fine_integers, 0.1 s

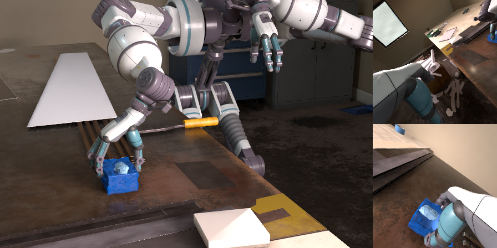R 866 -649 830, 0 0 -100, 1 -100 0, 86, tips 23 10 154, 29 116 155, 5 115 155. L 596 -80 1033, 0 0 -100, -100 0 0, 119, tips 21 14 152, 30 -130 154, 6 -130 154. Camera 2445 -1016 1469, -90 32 -30, 34 94 0
86562,-64867,82978,-31387,-79,-7,8556,2254,964,15364,2909,11578,15460,517,11542,15452,59610,-8021,103296,-22203,22223,11,11900,2142,1352,15194,2992,-12964,15358,578,-13017,15446

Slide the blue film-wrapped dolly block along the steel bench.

86364,-65037,82858,-31391,-32,41,8543,2261,935,15359,2911,11611,15471,518,11581,15455,59569,-7963,103324,-22204,22225,0,11900,2142,1352,15194,2992,-12964,15358,578,-13017,15446
